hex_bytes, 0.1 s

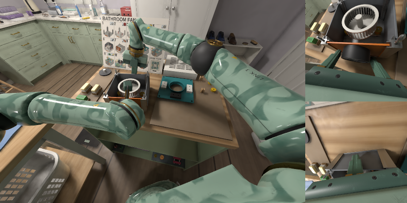R -102 337 464, -21 98 -6, 98 21 -6, 0. L -115 354 257, -25 71 66, 92 39 -7, 89. Base. Head -17 50. Camera 1263, 0 77 64, 100 0 0

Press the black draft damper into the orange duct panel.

800800800800800800FFF80080680088680085F310800800800800800
